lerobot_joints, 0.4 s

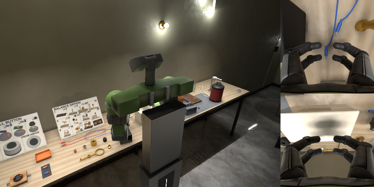R joints 16 -13 79 60 125 147 17, 530 -311 215, 26 0 -97, 0 100 0, 30, tips 18 -23 130, 18 22 130, -18 22 130, -18 -22 130. L joints -33 11 59 21 32 -119 -111, 510 -44 40, 1 16 -99, 100 -7 0, 27, tips 19 21 131, 18 -21 130, -18 -22 131, -18 22 131. Torso joints 737. Base. Camera -718 546 1085, 75 -48 -45, -54 -84 -1
{"right_j1.pos": 16.2, "right_j2.pos": -12.6, "right_j3.pos": 79.2, "right_j4.pos": 60.1, "right_j5.pos": 125.2, "right_j6.pos": 146.8, "right_j7.pos": 17.0, "right_grip.pos": 23, "right_thumb_x.pos": 18.4, "right_thumb_y.pos": -23.1, "right_thumb_z.pos": 130.5, "right_index_x.pos": 18.4, "right_index_y.pos": 22.4, "right_index_z.pos": 130.2, "right_middle_x.pos": -18.4, "right_middle_y.pos": 22.4, "right_middle_z.pos": 130.2, "right_ring_x.pos": -18.4, "right_ring_y.pos": -22.4, "right_ring_z.pos": 130.2, "left_j1.pos": -33.4, "left_j2.pos": 11.3, "left_j3.pos": 59.1, "left_j4.pos": 21.4, "left_j5.pos": 32.2, "left_j6.pos": -118.8, "left_j7.pos": -110.7, "left_grip.pos": 21, "left_thumb_x.pos": 18.6, "left_thumb_y.pos": 21.3, "left_thumb_z.pos": 131.0, "left_index_x.pos": 18.4, "left_index_y.pos": -21.3, "left_index_z.pos": 130.5, "left_middle_x.pos": -18.4, "left_middle_y.pos": -21.6, "left_middle_z.pos": 130.8, "left_ring_x.pos": -18.4, "left_ring_y.pos": 21.6, "left_ring_z.pos": 130.8, "t1.pos": 737.0, "forward.pos": 0.0, "left.pos": 0.0, "turn_left.pos": 0.0}

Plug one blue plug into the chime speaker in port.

{"right_j1.pos": 16.2, "right_j2.pos": -12.6, "right_j3.pos": 79.1, "right_j4.pos": 60.2, "right_j5.pos": 125.2, "right_j6.pos": 146.7, "right_j7.pos": 17.1, "right_grip.pos": 23, "right_thumb_x.pos": 18.4, "right_thumb_y.pos": -22.7, "right_thumb_z.pos": 129.7, "right_index_x.pos": 18.4, "right_index_y.pos": 22.7, "right_index_z.pos": 130.3, "right_middle_x.pos": -18.4, "right_middle_y.pos": 22.7, "right_middle_z.pos": 130.3, "right_ring_x.pos": -18.4, "right_ring_y.pos": -22.7, "right_ring_z.pos": 130.3, "left_j1.pos": -33.6, "left_j2.pos": 11.8, "left_j3.pos": 53.4, "left_j4.pos": 22.3, "left_j5.pos": 28.7, "left_j6.pos": -112.2, "left_j7.pos": -113.4, "left_grip.pos": 14, "left_thumb_x.pos": 18.6, "left_thumb_y.pos": 18.1, "left_thumb_z.pos": 129.0, "left_index_x.pos": 18.4, "left_index_y.pos": -16.5, "left_index_z.pos": 129.2, "left_middle_x.pos": -18.4, "left_middle_y.pos": -17.2, "left_middle_z.pos": 128.3, "left_ring_x.pos": -18.4, "left_ring_y.pos": 17.1, "left_ring_z.pos": 128.4, "t1.pos": 737.1, "forward.pos": -0.2, "left.pos": 0.1, "turn_left.pos": 0.0}
